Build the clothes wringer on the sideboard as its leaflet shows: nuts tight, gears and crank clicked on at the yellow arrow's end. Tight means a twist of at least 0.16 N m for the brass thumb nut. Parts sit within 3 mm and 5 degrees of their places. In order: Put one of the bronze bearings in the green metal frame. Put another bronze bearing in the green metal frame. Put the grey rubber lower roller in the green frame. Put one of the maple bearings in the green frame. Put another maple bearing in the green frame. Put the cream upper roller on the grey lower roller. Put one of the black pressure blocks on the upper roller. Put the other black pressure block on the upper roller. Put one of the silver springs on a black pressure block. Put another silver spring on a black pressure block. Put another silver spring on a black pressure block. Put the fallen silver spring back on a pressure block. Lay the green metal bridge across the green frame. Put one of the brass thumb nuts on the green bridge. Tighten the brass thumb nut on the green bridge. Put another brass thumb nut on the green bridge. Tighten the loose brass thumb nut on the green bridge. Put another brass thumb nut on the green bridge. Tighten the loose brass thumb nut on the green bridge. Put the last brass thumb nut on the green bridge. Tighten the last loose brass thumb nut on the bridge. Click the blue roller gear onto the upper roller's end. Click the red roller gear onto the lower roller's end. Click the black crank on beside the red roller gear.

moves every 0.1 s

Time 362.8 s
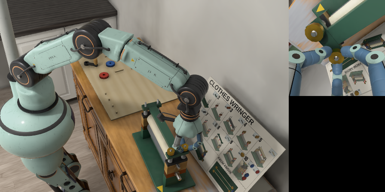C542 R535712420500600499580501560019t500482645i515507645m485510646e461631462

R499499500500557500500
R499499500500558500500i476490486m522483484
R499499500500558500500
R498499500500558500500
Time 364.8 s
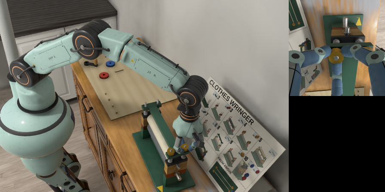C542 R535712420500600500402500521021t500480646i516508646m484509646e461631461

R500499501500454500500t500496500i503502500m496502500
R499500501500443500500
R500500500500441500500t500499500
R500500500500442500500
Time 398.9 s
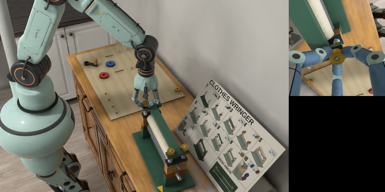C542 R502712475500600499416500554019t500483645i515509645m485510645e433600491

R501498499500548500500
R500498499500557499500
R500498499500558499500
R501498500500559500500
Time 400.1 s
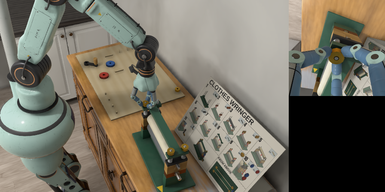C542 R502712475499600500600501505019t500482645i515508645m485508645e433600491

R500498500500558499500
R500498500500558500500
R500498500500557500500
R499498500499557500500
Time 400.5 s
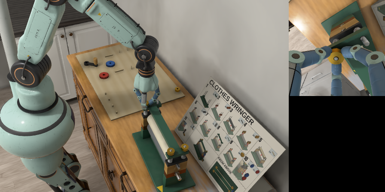C542 R503712475500600500568500427019t500482645i514508645m485508645e433600491

R499498500499558500500
R500498500500557500500
R500498500500558499500
R500498500500558499500
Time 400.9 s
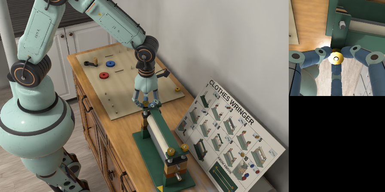C542 R502712474500600500488500401019t500482645i514509645m484508645e433600491

R500498500500558500500i479486485m521485485
R501498500500558500500
R501498500499558500500
R501498500499558500500
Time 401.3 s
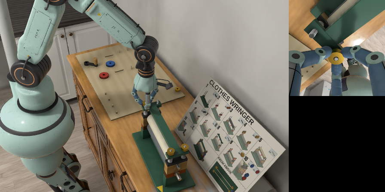C542 R502712474499600500416499446019t500482645i514509645m484508645e433600491

R501498500500554499500t500514493i484489490m517489490
R501498500500535499500t500505498i494496497m506496497
R501498500500511500500t500499500i501500500m499500500
R501499500500480500500t500497500i502501500m497501500
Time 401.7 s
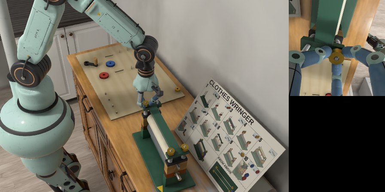C542 R502712474500600500400500494021t500482646i515510646m483509646e433600491

R501499500500455500500t500496500i503502500m497501500
R500500500500443500500i502500499
R500500500500441500500
R500500500500442500500t500498500i503501500m499502500
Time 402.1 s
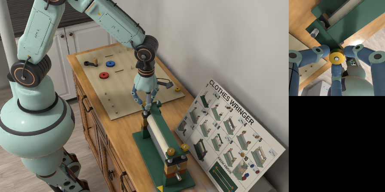C542 R503712474500600500432500427028t500478646i517511645m480510646e432600491

R500500500500441501500t500498501i504502501m498502500
R500500501500441501500t500498501
R500500501500441500500t500498501i503501501
R499500500500441500500
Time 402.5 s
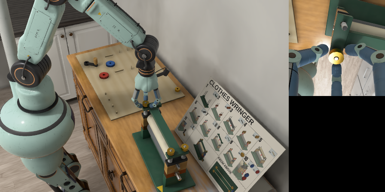C542 R503712475500600499515499401033t500476646i521513646m478512646e432600491

R499500499500442500500
R500500500501442501500
R501500500500442501500m500501500
R501500500500442500500
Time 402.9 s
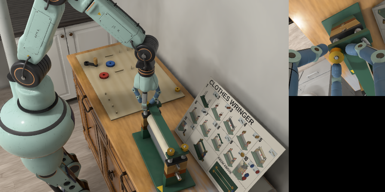C542 R503712475500600499586500449034t500475647i522513647m478512646e433600491

R499500500500442500500
R499500500500441501500
R500500500500441501500
R501500500501442500500
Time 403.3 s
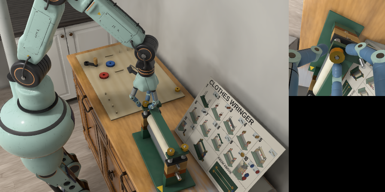C542 R502712475500600499594501534035t500475647i522513647m478513646e432600491

R500500500501441500500
R500500500500441500500
R500500500500441500500
R500499500500441500500
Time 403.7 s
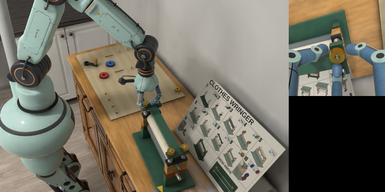C542 R502712475500600500533500594035t500475647i522513647m478513646e432600491

R500499500500442500500
R500500500500441500500
R500500500500441500500
R500500500500441500500
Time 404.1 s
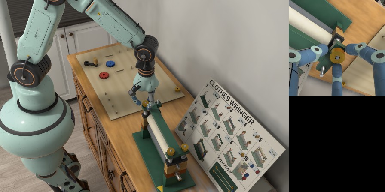C542 R502712475500600500448500585035t500475647i522513647m478513646e432600491

R500500500500446500500t500506500i495497500m504497500
R500501500500468500500t500512500i490494500m509494500
R500500500499492500500m509494500
R500500499499503500500t500503499i496498498m503498499
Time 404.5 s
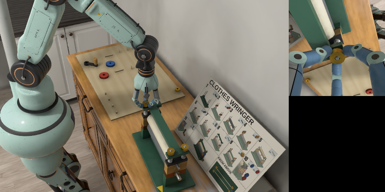C542 R502712474500600499414500550022t500483647i517510648m483510647e432600491

R500500500500504500500t500506495i489494493m509495494
Rt500512492i483490488m516491489
Rt500513493i482490489m517490490
R500499500500501500500
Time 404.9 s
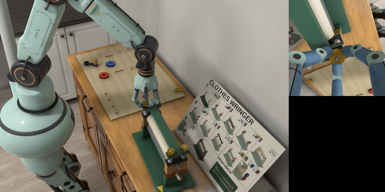C542 R502712474500600499415500553019t500483645i516508646m484509645e433600491

hold
Ri482492490
R500499500500504500500m516490490
R500499500500524500500
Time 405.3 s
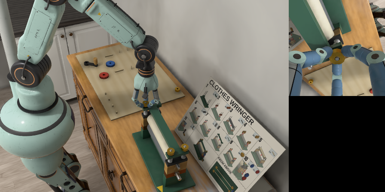C542 R502712474500600500417500556019t500483645i516508646m484509645e433600491

R500499500500546500500
R500499500500556499500t500513493i481492489m517489489
R500499500500557499500t500515492i478490487m520487487
R501499500500558500500t500517491i476489485m522486486
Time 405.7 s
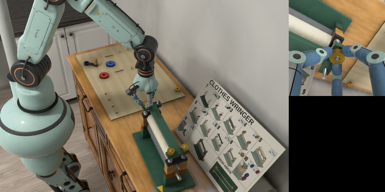C542 R502712474500600500479500598019t500484645i516508646m484509645e432600491

R501499500500558500500m523486485
R501499500500558500500i475489485
R501499500500558500500m522486485
R501499500500558500500
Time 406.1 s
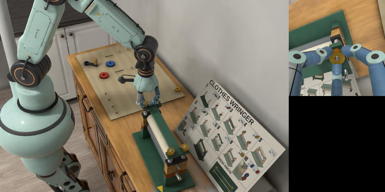C542 R502712475500600500561500579019t500484645i516508646m485509645e433600491

R501499500499558500500
R502499499499558500500
R502499499500558499500
R501499499500557499500
